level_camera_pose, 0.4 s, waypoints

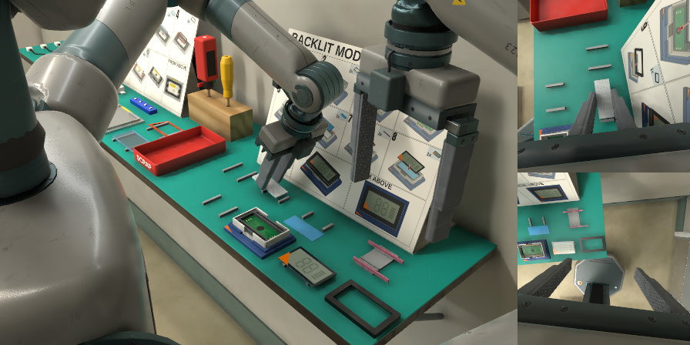R 157 321 486, 0 100 0, 43 0 -90, 128. L 16 516 858, -29 89 36, 78 0 62, 30. Camera 550, -1 50 86, 100 1 0
R539580372500600500543500410128 L504629465471589536578500562030

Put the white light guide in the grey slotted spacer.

L501622449480593530578496563021
